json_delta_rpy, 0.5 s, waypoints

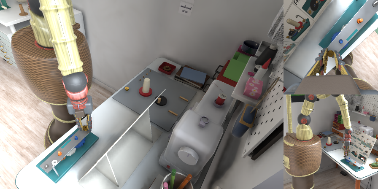R 412 -234 827, -1 0 -100, -78 -63 1, 22. Base. Camera 821 -559 1542, -29 64 -71, 87 49 8

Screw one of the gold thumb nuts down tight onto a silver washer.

{"arm": {"position": {"x": -0.9, "y": 0.5, "z": 0.3}, "rotation": {"roll": 0.1, "pitch": 0.1, "yaw": -0.6}, "grip": 0.29}}
